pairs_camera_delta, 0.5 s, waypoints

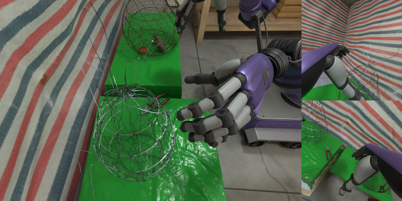R 242 -349 808, 5 64 77, -100 -3 8, 168, tips 26 -18 216, 37 182 218, 7 183 219, -22 184 213, -49 181 180. L 94 -13 469, -88 28 38, 23 -44 87, 168, tips 26 43 201, 37 -206 201, 7 -207 202, -22 -208 195, -49 -204 162. Camera 762, -5 -64 -77

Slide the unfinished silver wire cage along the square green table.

R: position x=+0 y=+0 z=+0 | L: position x=-47 y=-14 z=+12 rotation rx=+12.2 ry=-11.8 rz=-5.0 thumb thumb_x=+0 thumb_y=+0 thumb_z=+0 middle middle_x=+0 middle_y=+0 middle_z=+0 ring ring_x=+0 ring_y=+0 ring_z=+0 little little_x=+0 little_y=-1 little_z=+0
